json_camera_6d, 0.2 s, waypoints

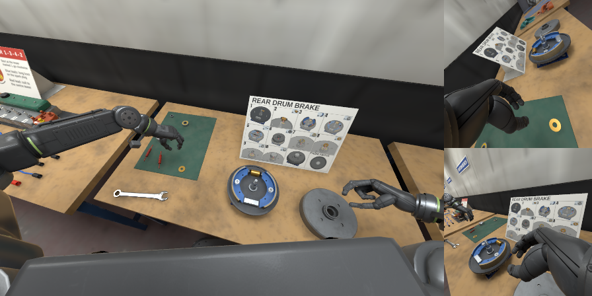R 361 142 418, -76 45 47, -12 -81 58, 19, tips 12 23 104, 20 55 105, 6 55 105, -8 33 56, -18 33 50. L -192 -3 597, 1 61 80, -95 26 -18, 20, tips 13 -23 104, 20 -55 105, 5 -56 105, -8 -34 56, -18 -32 50. Base. Head -3 54. Camera 643, 0 -58 -81
{"right": {"position": [0.361, 0.142, 0.418], "rotation": [-0.638, -0.386, -0.666, -0.117, -0.807, 0.579], "gripper": 0.019, "thumb": [0.012, 0.023, 0.104], "index": [0.020, 0.055, 0.105], "middle": [0.006, 0.055, 0.105], "ring": [-0.008, 0.033, 0.056], "little": [-0.018, 0.033, 0.050]}, "left": {"position": [-0.192, -0.003, 0.597], "rotation": [0.322, 0.751, -0.577, -0.947, 0.265, -0.184], "gripper": 0.020, "thumb": [0.013, -0.023, 0.104], "index": [0.020, -0.055, 0.105], "middle": [0.005, -0.056, 0.105], "ring": [-0.008, -0.034, 0.056], "little": [-0.018, -0.032, 0.050]}, "base": [0.000, 0.000, 0.000], "head": [-0.051, 0.950]}

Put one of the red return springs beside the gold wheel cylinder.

{"right": {"position": [0.361, 0.141, 0.418], "rotation": [-0.638, -0.385, -0.667, -0.117, -0.807, 0.579], "gripper": 0.020, "thumb": [0.012, 0.022, 0.104], "index": [0.019, 0.054, 0.105], "middle": [0.006, 0.055, 0.105], "ring": [-0.009, 0.034, 0.056], "little": [-0.018, 0.033, 0.050]}, "left": {"position": [-0.240, -0.010, 0.616], "rotation": [0.213, 0.786, -0.580, -0.977, 0.173, -0.124], "gripper": 0.020, "thumb": [0.013, -0.023, 0.104], "index": [0.020, -0.055, 0.105], "middle": [0.005, -0.056, 0.105], "ring": [-0.008, -0.034, 0.056], "little": [-0.018, -0.032, 0.050]}, "base": [0.000, 0.000, 0.000], "head": [-0.051, 0.950]}
